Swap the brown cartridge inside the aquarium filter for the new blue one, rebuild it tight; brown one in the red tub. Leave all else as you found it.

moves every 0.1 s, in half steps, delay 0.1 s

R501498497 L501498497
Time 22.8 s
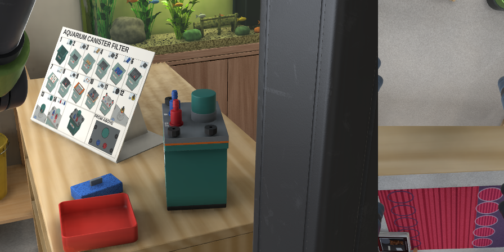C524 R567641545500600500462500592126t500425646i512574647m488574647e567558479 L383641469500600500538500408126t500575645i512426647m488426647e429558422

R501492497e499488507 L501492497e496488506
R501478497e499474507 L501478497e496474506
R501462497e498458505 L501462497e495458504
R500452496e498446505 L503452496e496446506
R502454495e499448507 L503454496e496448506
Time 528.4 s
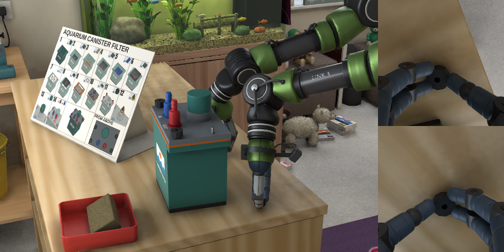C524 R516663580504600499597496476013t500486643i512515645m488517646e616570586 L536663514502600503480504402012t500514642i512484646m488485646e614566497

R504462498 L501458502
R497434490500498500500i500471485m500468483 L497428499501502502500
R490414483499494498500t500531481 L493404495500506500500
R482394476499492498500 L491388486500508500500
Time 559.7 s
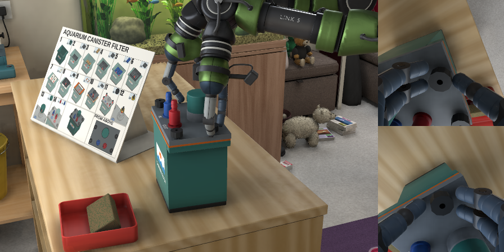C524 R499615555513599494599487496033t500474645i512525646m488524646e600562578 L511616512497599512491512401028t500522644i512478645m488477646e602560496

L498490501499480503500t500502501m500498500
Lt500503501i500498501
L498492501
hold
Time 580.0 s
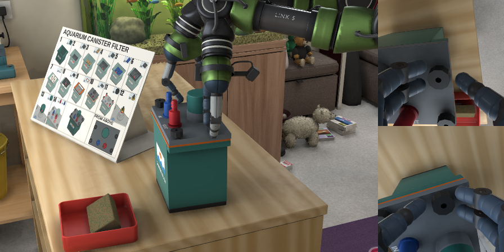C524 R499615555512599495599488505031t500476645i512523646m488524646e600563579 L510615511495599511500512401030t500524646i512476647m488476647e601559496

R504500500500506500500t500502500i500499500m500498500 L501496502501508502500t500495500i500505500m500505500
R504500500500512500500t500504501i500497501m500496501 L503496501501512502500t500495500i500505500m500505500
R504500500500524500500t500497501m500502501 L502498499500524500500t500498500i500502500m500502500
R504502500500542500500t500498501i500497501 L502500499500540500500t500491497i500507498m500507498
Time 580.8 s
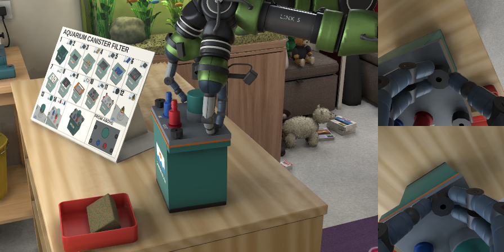C524 R500616555511599491595487471017t500482645i512516646m488517646e600562578 L510615512500599513467512407014t500516644i512484646m488484646e604561495

R504490500500630504500t500534479i500474487m500474487 L501500502501630502500t500475488i500520492m500520492
R504486498500632504500t500533481i500475488m500474488 L502500504501630502500t500474486i500521491m500521491
R501482497500630504500t500532481 L502500504501630502500
R498478496498624505500 L502500504501624502500t500475487i500520491m500520491
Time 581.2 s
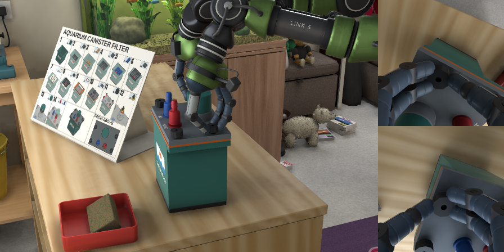C524 R500616555501599486547487413013t500485643i512515645m488516645e596559574 L509616512510599509410513458013t500515644i512485646m488485646e609565491

R496476495498590505500 L502500504501590502500
R494476496499552507500 L503500501501552502500t500476488i500519492m500519492
L503500501
Lt500482492i500515494m500515494
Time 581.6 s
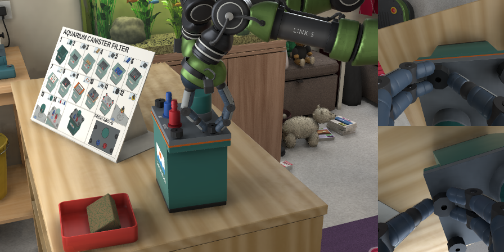C524 R501616555495599488501488401013t500485643i512515645m488516645e592556572 L509616512513599503401513504013t500515644i512485646m488485646e610565490

Rt500527486i500480491m500478490
Rt500522490i500484493m500482492 Lt500484493i500513495m500513495
Rt500511496i500492497m500490497 Lt500492497i500507498m500507498
R494478496498498505500t500501500i500499500m500499500 L504502500500498500500t500499500i500501500m500501500
R494480496500490504500t500499499i500501500m500501500 L504502498500488500500t500501500i500499500m500499500
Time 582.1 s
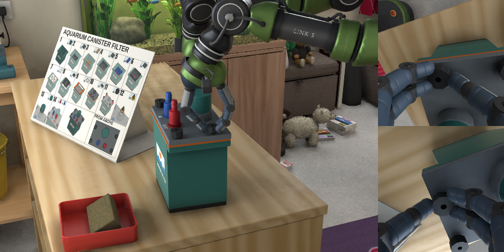C524 R501616555494599488500488401016t500483644i512516646m488516646e592556572 L509615512513599504401513505015t500516644i512484646m488484646e610565489

R495482498500476504500t500498499i500502500m500503500 L504502498500474500500t500502500i500498500m500498500
R495488498500448504500t500498499i500503499m500504499 L504502498500448500500t500503500i500497500m500497500
R496492497499416503500t500495501i500506500m500506500 L505502497500418500500t500507500i500493500m500494500
R497496499501390502500t500493501i500507500m500506500 L505500497500390500500t500508501i500492500m500493500
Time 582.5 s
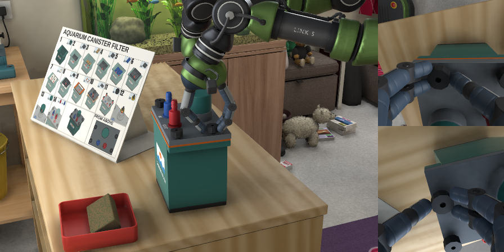C524 R500615555496599487516488402021t500481643i512519646m488519646e593557572 L509616512513599506402513488021t500519644i512481646m488481646e610565490

R500500500501374502500t500494502m500504501 L505500497499374503500t500506501i500495500
R503504501501368502500i500503501 L506500499496368502500m500497500
R503506501500366500500m500501501 L506500499496366502500
R503506501500366500500 L506500499496366502500
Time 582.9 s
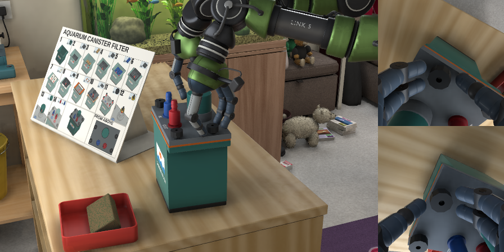C524 R500615555507599488580487441033t500474645i512525646m488524647e599561576 L510616512505599513437513424033t500526645i512475646m488475646e607563493

R502502499501366502500 L504496500499366503500
R500500500502388504500 L502496499499388503500
R500500500500428504500 L500492500499428503500
hold
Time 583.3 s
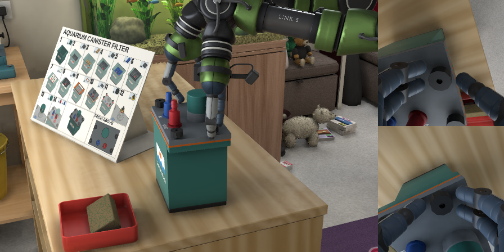C524 R499615555512599495599488500033t500474646i512525647m488525647e600563579 L510616512496599512495512401033t500526645i512475646m488475646e602560496

L500490500499488503500
L500492500
hold
hold
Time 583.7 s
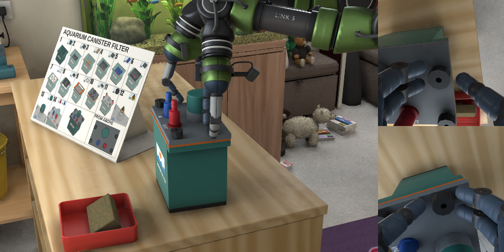C524 R499615555512599495599488505033t500474646i512525647m488525647e600563579 L510615512495599511500511401033t500526645i512475646m488475646e601559496

Rt500504500i500496500m500495500 L500496500501502502500t500496500i500504500m500504500
R504500498500502500500t500505500i500495500m500494500 L500496500500504500500t500495500i500510500m500510500
R504500498500506500500t500505500i500495500 L500496500500508500500t500495500i500506500m500507500
R504500498500512500500t500505500i500495500m500494500 L503496501500512500500t500495500i500504500m500505500
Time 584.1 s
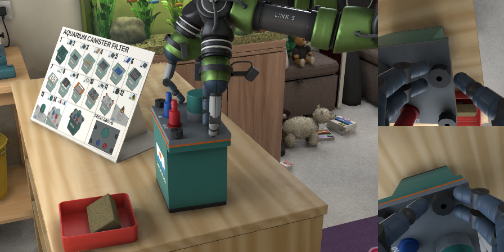C524 R499615555512599495599488504025t500478646i512521647m488520647e600563579 L510615512496599511499511401023t500521645i512482646m488481647e601559496

R504500500500524500500t500505500i500495500m500495500 L503498501501524502500t500495500m500504500
R504500500500540500500t500504499i500497499m500496499 L502500499500540500500t500497499i500503499m500503499
R505500502502570499500t500514494i500489496m500488495 L502502499500570500500t500486494i500512496m500512496
R505500502502598499500t500521489i500484493m500482492 L500502500500598500500t500476488i500520492m500519492
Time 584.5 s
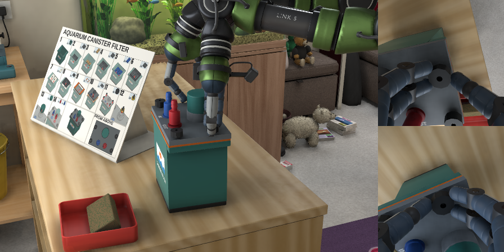C524 R500615555511599492598488485017t500482645i512517646m488516647e601563578 L510615512498599512480512403017t500518645i512483646m488484646e603560495

R505498502500618500500m500484493 L500502500502618499500t500475488i500520492m500520492
R505494502501626502500t500522489i500483493m500482492 L500500500501626502500t500481491i500515494m500515494
R504490500499630503500t500525487i500481492m500480491 L501500502501628502500t500482492m500514494
R502488499500630504500t500528484i500478490m500477489 L501500502501630502500t500481492i500516494m500515494
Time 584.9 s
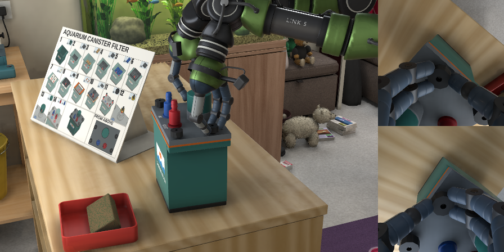C524 R500616555505599487568487428014t500484644i512515645m488515646e598561575 L510616512507599512425513436014t500516644i512484646m488486646e608564492

R499484498500630504500 L501500502501630502500t500482492i500515494m500514494
R496480497498624505500 L503500501501624502500
R496478497498590505500i500478490m500476489 L503498501501590502500t500483493m500513495
R494476496499552507500t500529484i500477489m500475488 Lt500481491i500517493m500516493
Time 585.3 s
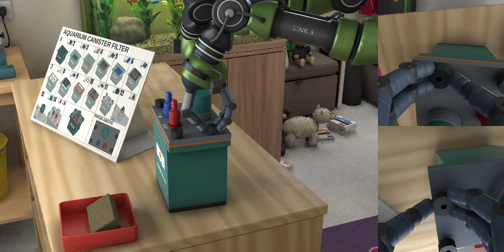C524 R500616555496599487509487401013t500485643i512515645m488515646e593557573 L509616512513599505401513496014t500516644i512484646m488486646e609565490

Ri500476489 L502498499501520502500t500478489i500519492m500518492
Lt500476488i500521491m500520491
R492478497
hold
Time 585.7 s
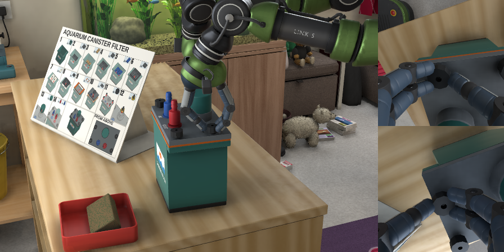C524 R500616555494599488500488401013t500485643i512515645m488515646e592556572 L509616512513599504401513506013t500516644i512484646m488486646e610565489

Rt500515493i500488495m500487495 L504500498500498500500t500488495i500511496m500511496
R492478497498498505500t500501500i500499500m500499500 L504500498500496500500t500501500i500501500m500501500
R492480497498488505500t500499500i500501500m500501500 L504500498500488500500t500502500i500499500m500499500
R494482496500476504500t500498500i500502500m500503500 L504500498500474500500t500502500i500497500m500497500
R494486496500448504500t500497499i500503499m500503499 L504500498498448501500t500503500i500496500m500497500
R496492497499416503500t500494500i500505500m500507500 L505500497498416501500t500506501i500493500m500492500
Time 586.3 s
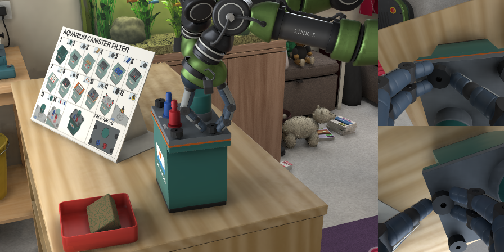C524 R500615555495599487507488401019t500482644i512518646m488518646e593557572 L509615512513599505401513498019t500518644i512482646m488483646e610565490

R499496498501390502500t500492501i500507500 L507500497498390501500t500507501i500493500m500491500
R502500499501374502500i500505501 L507500497498374501500t500505501i500495500m500493500
R502502499501368502500t500497502 L506500499498368501500m500497500
R502504499501366502500t500499501 L505500497498366501500
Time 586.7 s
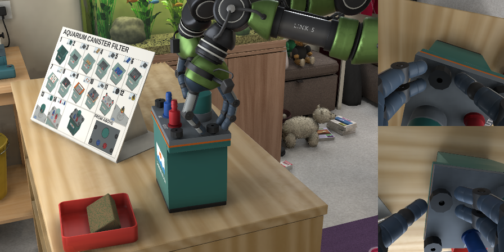C524 R500615555503599487561487422032t500475644i512524646m488524646e598560575 L510615512508599511418513444033t500525645i512475646m488475647e608564492

R502506499500366500500m500501500 L506502499498366501500t500501500
R502504499501366502500 L504498500496366502500
R500502500501388502500 L504496498496388502500
R500500500500428504500 L502492499496428502500
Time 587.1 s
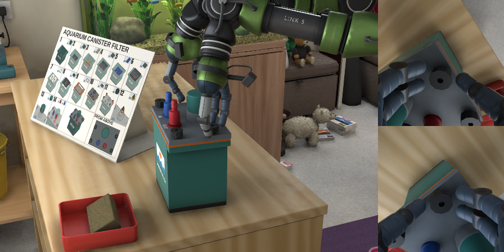C524 R500615554512599493598487483033t500474645i512525646m488525646e600562578 L510616512499599513477513403034t500526645i512475646m488475647e603561495

R502500499499466503500 L500492500499466503500
hold
hold
hold
